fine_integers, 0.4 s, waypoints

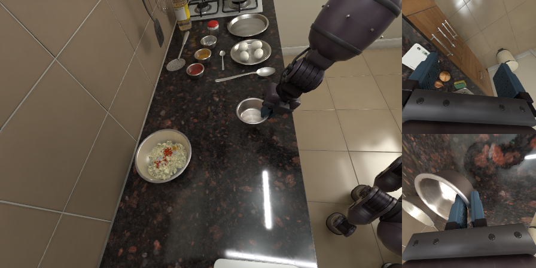R 366 -680 95, 27 -31 -91, -60 69 -41, 11. L 454 -67 360, 0 0 -100, 0 100 0, 94. Camera 708 -462 619, -21 -50 -84, -77 61 -17
36581,-67977,9458,-10281,27458,-5918,1066,45392,-6655,36042,6,-31412,3,9400

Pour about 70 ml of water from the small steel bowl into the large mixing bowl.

35630,-67229,4258,-10188,27578,-5879,0,45400,-6734,36032,2,-31411,5,9400
